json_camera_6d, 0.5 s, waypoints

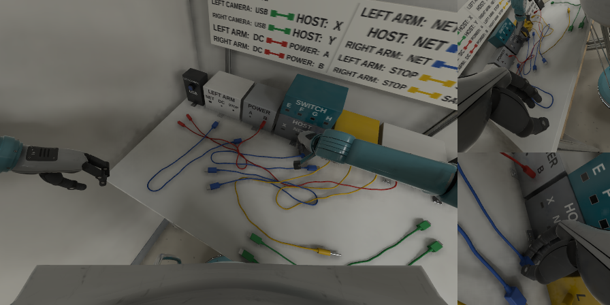R 271 6 641, 25 52 81, -11 -82 56, 11, tips 15 34 124, 24 60 126, 6 61 125. L -329 72 432, 0 57 82, -91 34 -24, 28, tips 15 -25 124, 24 -68 126, 6 -68 125. Base. Head 0 55. Camera 548, 0 -57 -82
{"right": {"position": [0.271, 0.006, 0.641], "rotation": [-0.961, 0.232, 0.149, -0.112, -0.821, 0.560], "gripper": 0.011, "thumb": [0.015, 0.034, 0.124], "index": [0.024, 0.060, 0.126], "middle": [0.006, 0.061, 0.125]}, "left": {"position": [-0.329, 0.072, 0.432], "rotation": [0.417, 0.749, -0.515, -0.909, 0.343, -0.237], "gripper": 0.028, "thumb": [0.015, -0.025, 0.124], "index": [0.024, -0.068, 0.126], "middle": [0.006, -0.068, 0.125]}, "base": [0.000, 0.000, 0.000], "head": [0.001, 0.965]}

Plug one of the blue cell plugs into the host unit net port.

{"right": {"position": [0.266, 0.008, 0.640], "rotation": [-0.960, 0.235, 0.150, -0.111, -0.816, 0.568], "gripper": 0.000, "thumb": [0.018, 0.059, 0.114], "index": [0.022, 0.047, 0.121], "middle": [0.005, 0.051, 0.121]}, "left": {"position": [-0.329, 0.071, 0.432], "rotation": [0.417, 0.749, -0.515, -0.909, 0.343, -0.237], "gripper": 0.028, "thumb": [0.015, -0.025, 0.124], "index": [0.023, -0.068, 0.126], "middle": [0.007, -0.068, 0.125]}, "base": [0.000, 0.000, 0.001], "head": [0.005, 0.963]}
